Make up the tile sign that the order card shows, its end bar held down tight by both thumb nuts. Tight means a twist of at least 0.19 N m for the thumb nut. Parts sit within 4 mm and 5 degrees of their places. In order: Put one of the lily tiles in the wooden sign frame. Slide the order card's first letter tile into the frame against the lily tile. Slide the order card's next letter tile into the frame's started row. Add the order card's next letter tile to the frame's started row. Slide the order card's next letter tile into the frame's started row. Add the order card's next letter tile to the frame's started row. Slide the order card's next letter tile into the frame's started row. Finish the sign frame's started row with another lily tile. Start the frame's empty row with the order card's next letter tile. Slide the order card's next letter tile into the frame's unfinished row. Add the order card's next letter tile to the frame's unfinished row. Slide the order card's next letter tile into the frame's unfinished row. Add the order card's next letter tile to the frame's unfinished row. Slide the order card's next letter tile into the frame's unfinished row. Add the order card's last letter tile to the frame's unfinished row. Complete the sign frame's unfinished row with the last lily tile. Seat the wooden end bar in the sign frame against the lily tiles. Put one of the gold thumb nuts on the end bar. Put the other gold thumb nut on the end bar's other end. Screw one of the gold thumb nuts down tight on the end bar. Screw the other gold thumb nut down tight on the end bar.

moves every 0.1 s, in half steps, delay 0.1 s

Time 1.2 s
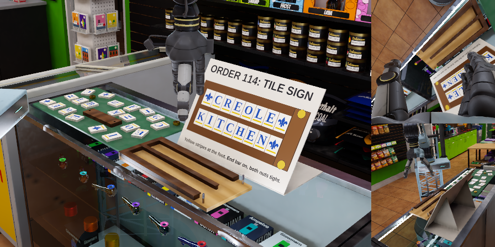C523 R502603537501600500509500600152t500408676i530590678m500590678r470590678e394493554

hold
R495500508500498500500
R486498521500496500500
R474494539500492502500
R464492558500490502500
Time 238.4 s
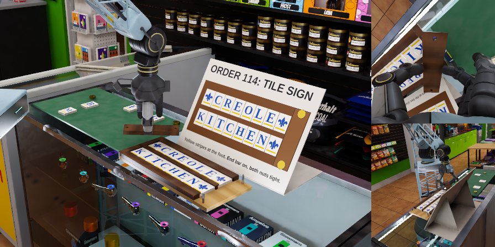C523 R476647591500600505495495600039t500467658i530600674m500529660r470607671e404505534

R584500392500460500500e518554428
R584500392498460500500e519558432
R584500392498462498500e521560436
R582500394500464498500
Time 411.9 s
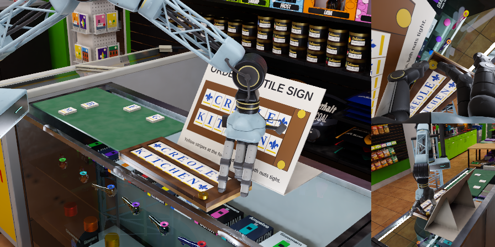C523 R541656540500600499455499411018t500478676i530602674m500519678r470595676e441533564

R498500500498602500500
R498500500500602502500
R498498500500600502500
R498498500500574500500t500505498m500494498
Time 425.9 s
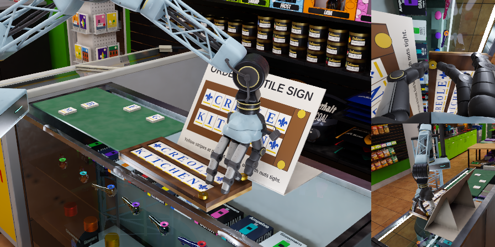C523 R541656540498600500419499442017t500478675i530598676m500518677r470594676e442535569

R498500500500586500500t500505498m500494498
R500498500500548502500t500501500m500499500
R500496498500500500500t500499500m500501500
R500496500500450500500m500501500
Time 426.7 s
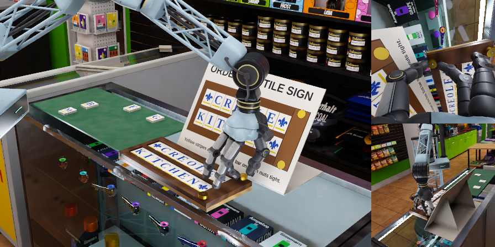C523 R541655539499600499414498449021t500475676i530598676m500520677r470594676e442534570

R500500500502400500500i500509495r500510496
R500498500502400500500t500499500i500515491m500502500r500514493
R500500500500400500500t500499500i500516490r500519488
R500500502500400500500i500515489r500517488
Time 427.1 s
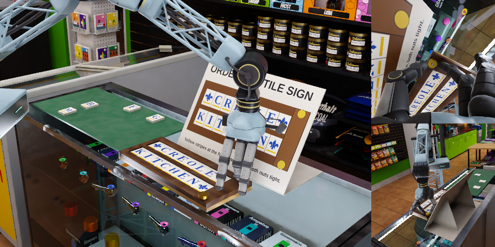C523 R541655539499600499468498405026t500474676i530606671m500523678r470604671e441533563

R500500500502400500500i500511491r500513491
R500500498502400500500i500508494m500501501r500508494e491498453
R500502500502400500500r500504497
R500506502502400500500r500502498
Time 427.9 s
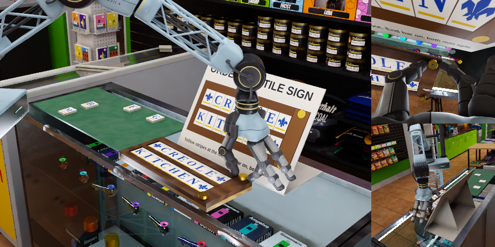C523 R541656539501600499580499440029t500473676i530624657m500525678r470622660e438533549

Rt500505500m500494500
Rt500505500m500494500
Rt500501499m500498499
R500500500t500504498i500498502m500493497r500502498
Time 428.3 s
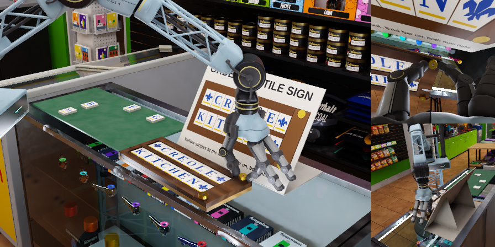C523 R541656539501600499580498440020t500477676i530625657m500520679r470621660e438533549

Rt500507497i500493506m500488495r500498501
Rt500509497m500486495r500494505
Ri500492506r500493505
Ri500492506r500495504
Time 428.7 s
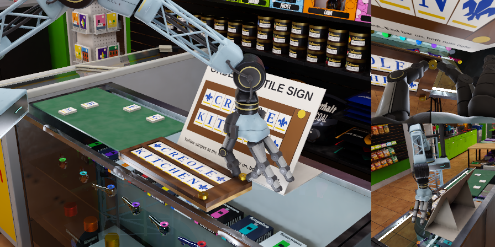C523 R541656539501600499580499440018t500478676i530619662m500519678r470615665e438533549

Ri500492506r500495503
Ri500492505r500494504
Ri500492505
R500500500500506498500i500492505r500494503
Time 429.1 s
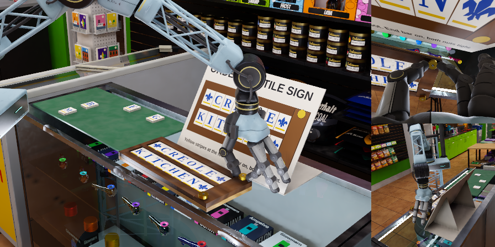C523 R541656539501600499580499440018t500478676i530609669m500519678r470608670e438533549

R500500500500540498500i500492505
R498498500500576500500i500492504r500496502
R500498500500596500500r500494503
R500498500500600500500
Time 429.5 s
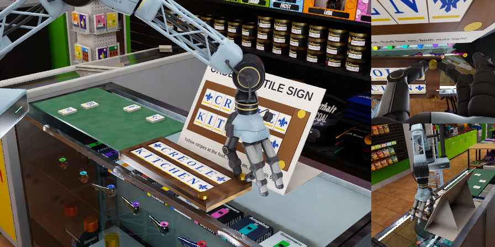C523 R541656539501600499555499416018t500478676i530599675m500519678r470602673e439532552

R498498500500600500500i500496501r500495502e506500535
R498500500498600500500
R498498500498602500500i500498501r500497501
R498498500498602500500
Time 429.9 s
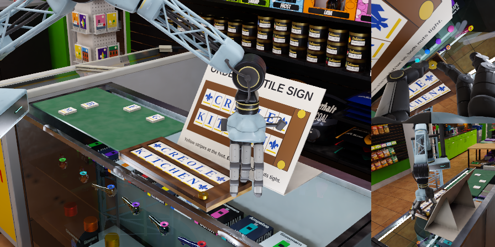C523 R541656539500600499487499401018t500478676i530594676m500519678r470596675e440532560

R500500500500600500500
R498500500500600500500
R498498500500600500500
R500498500500600502500e507510529
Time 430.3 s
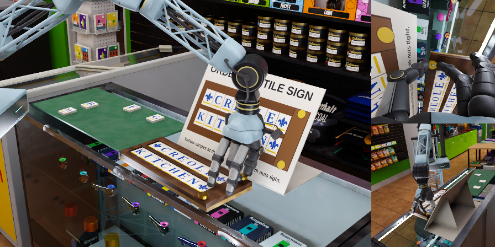C523 R541656540499600499425499433018t500477676i530595676m500518678r470595676e442534568

R500500500500600502500
R500498500500588502500t500506498m500492497
R498496500498552500500t500501500m500498500
R498496498498506500500t500499500m500501500
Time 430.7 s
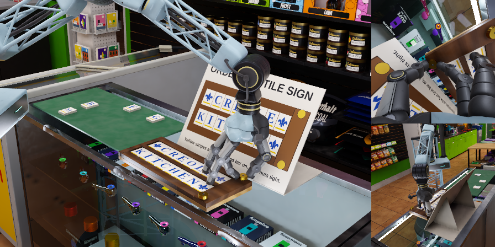C523 R541656540498600500400498493018t500477676i530595676m500519678r470595676e444536574

R500496500500456500500
R500494498500420500500t500499500m500501500
R500496500500402500500m500501500
R500496500500398500500t500496500m500504500
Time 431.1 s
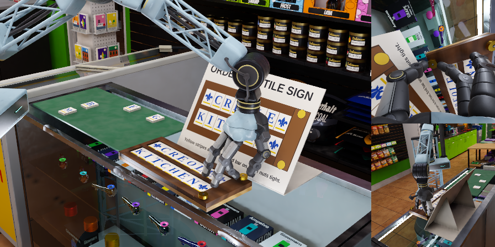C523 R541655539499600499409498458021t500476676i530595676m500520678r470595676e443535572

R500500500500398500500
R500500500500400500500i500507497m500504500r500507497
R500500500502400500500t500499500i500517491r500518490
R500498500502400500500i500520488r500520488e491494455
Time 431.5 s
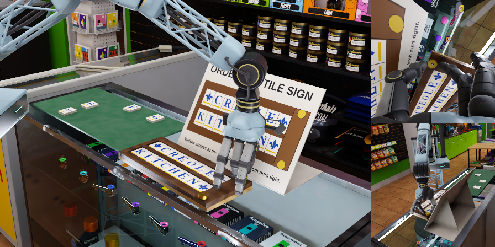C523 R541655539499600498459498409028t500472676i530598675m500524678r470599674e441533566

R500500498500400500500i500519487r500517488
R500500500500400500500i500514489r500513490
R500500502502400500500i500509493r500509493
R500502500502400500500i500505496
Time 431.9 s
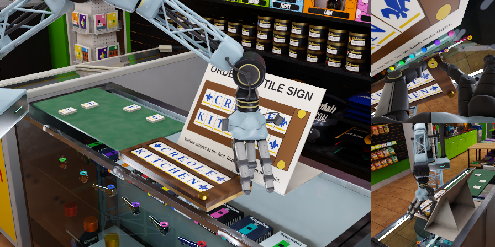C523 R541655540501600498528498404029t500472676i530620660m500525678r470620660e439532558

R498504498502400500500i500503498r500503498
R500506500500418500500
R502506502500456500500
R500504502500486500500t500504500m500496500
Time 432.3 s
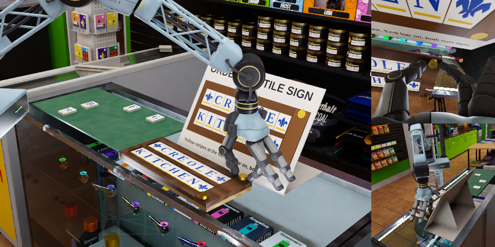C523 R541656539501600499579498439029t500472676i530625657m500525678r470625657e438532551

Rt500506500m500494500
hold
R500500498t500506500m500499500
Rt500502500
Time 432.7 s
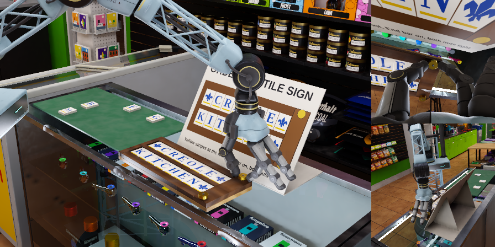C523 R541656540501600499580498440021t500477676i530625657m500521679r470624657e438532550

Rt500503499m500493498
Rt500506497i500496503m500487495r500496503
Rt500509496i500492507m500484494r500492507
Rr500492506
Ri500492506m500486495r500492506
Ri500492506r500492506
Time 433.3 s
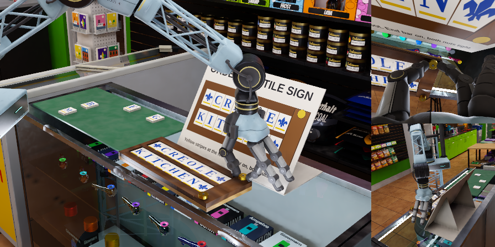C523 R541656540501600499580498440018t500478676i530619662m500519678r470618663e438533550

Ri500492506r500492505
Ri500492505r500492505
R500500500500504500500i500494504r500492505
R500500500500536500500i500497502r500492505
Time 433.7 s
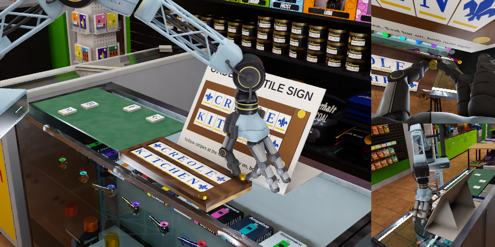C523 R541656540501600499580498440018t500478676i530607671m500520678r470607670e438533550

R500500498500574500500i500496502r500493504
R500500498500596500500i500498501e505498531
R498500498500600500500
R498500498500602500500i500497501r500498501
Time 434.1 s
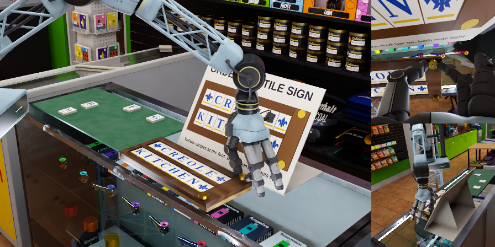C523 R541656540501600499549499413018t500478676i530603673m500519678r470600674e439532554

R500500500498602500500
R504500500498602500500
R502502500498600500500t500510497i500496502m500488496r500498500
R498502500500600500500i500495502
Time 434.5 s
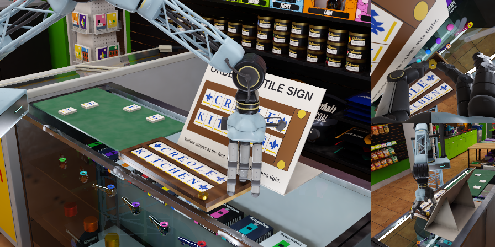C523 R541656539500600499480499402017t500478675i530600674m500518678r470598675e441533562

R498504500500602500500r500498501
R498504500500602502500e509512531
R500506500498602502500t500505499i500502499m500494498r500501499
R500506500498600502500i500507497r500506497
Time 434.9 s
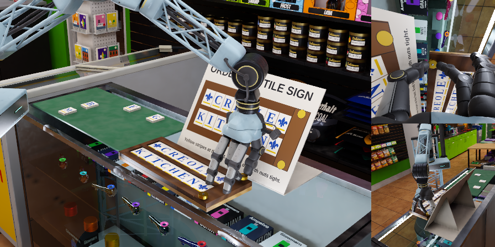C523 R541655540499600500421499439015t500479675i530595676m500518678r470596676e442534569

R498506500500592500500t500503499i500505497m500496499r500506497
R498504498500556500500t500501500i500499500m500498500r500500501
R498502496500512500500t500500499i500495502m500499500r500496502
R500500498500460502500t500499500m500501500
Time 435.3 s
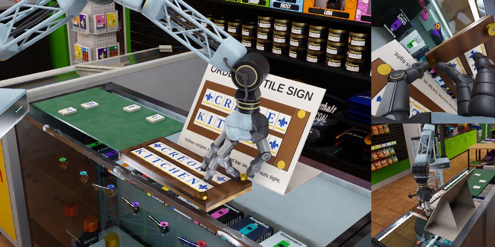C523 R541655540499600501400499493017t500478676i530600674m500518678r470601674e443536575

R500498500500422502500r500497501
R500498500500402500500t500499500m500501500
R498500500500398500500t500497500m500503500
R498500500500398500500t500495500m500504500
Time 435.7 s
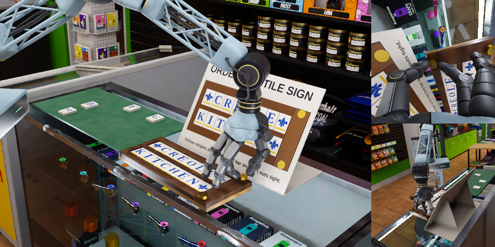C523 R541655539498600500412498452019t500477676i530596675m500519678r470596676e443535571

R500500500500398500500t500496500e488488459
R500498500500400498500t500498500i500505498m500503500r500505497
R500498500502400498500i500514492r500516491
R500500500502400500500i500517490r500520488
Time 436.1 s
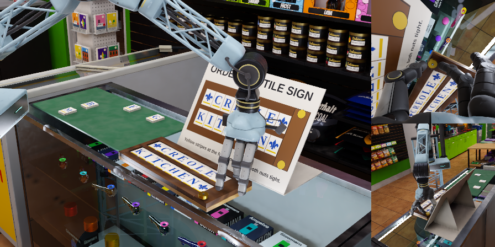C523 R541655539500600498465498406027t500473676i530597675m500523678r470597675e441533563

R502502500500400500500i500516490m500501500r500519487
R500500500500400500500i500512492r500513490
R500500502500400500500i500510493r500509493
R500504500500400500500i500508493r500506496
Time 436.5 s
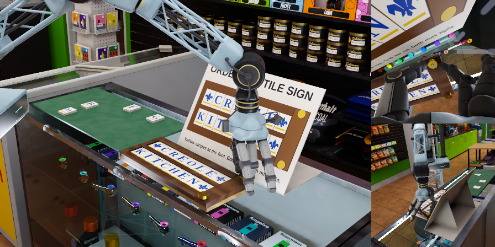C523 R541655539501600498535498406029t500473676i530616664m500525678r470619662e439532556

R500508500502414500500i500506495
R500506500502450500500
Rt500502500m500497500
Rt500504500m500495500
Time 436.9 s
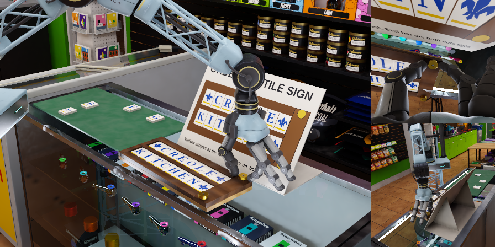C523 R541656539502600499580498440029t500473676i530625657m500525678r470623658e438532550

Rt500504500m500495500r500502498
Rt500504500m500495500
Rt500499500m500499500
Rt500503499i500498502m500495498r500501499
Rt500506498i500494506m500490496r500498501
